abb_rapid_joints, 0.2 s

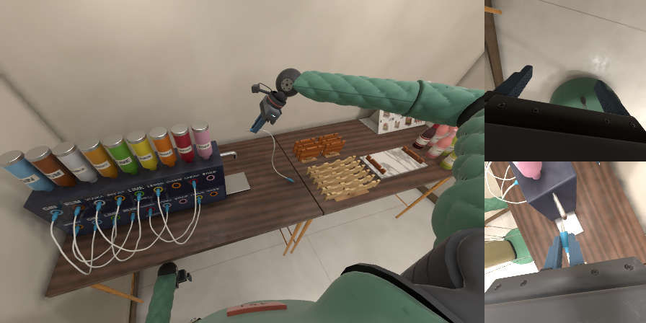R joints 83 64 -87 116 99 -61 -28, 706 -244 1160, 12 49 -87, 97 -24 -1, 12. L joints -12 5 -6 81 4 -68 6, 440 243 429, 0 0 -100, 0 -100 0, 110. Torso joints 845. Base. Camera 137 -26 1605, 66 -19 -72, -28 -96 0
T_ROB_R: MoveAbsJ [82.6,64.1,-86.7,116.1,99.0,-61.3,-27.8], vmax, fine, tool0;
T_ROB_R: g_MoveTo 12.3;
T_ROB_L: MoveAbsJ [-12.5,5.2,-6.4,80.9,3.9,-67.8,5.9], vmax, fine, tool0;
T_ROB_L: g_MoveTo 110.0;
Set_torso [845.2];
Set_base [0.0,0.0,0.0];

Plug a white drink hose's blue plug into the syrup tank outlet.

T_ROB_R: MoveAbsJ [82.6,64.1,-86.7,116.2,99.0,-61.2,-27.7], vmax, fine, tool0;
T_ROB_R: g_MoveTo 0.0;
